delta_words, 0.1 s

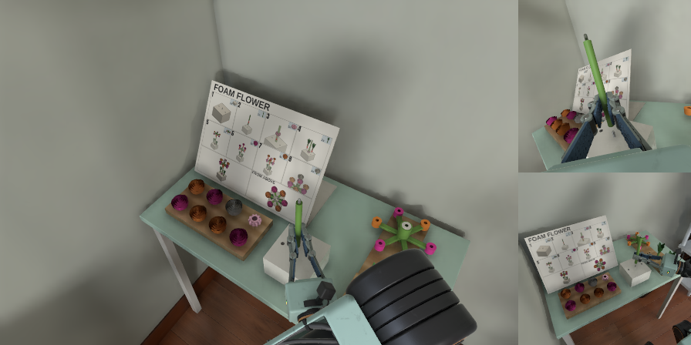R 49 686 447, -9 -6 99, 100 0 9, 12. Base. Camera 842, -4 73 68, 100 6 0

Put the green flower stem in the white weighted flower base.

R down 4 away 1 tipaway 0 close 12 B500500500
